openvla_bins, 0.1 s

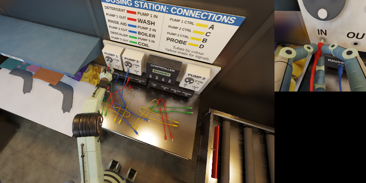R -230 -181 1046, 4 -68 73, 81 44 37, 11, tips 0 -14 146, 9 5 144, -14 8 147. Base. Camera 1909, -2 -48 -88

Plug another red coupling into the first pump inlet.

129 127 128 128 128 128 0 128 128 128 128 128 128 129 129 128 128 128 128
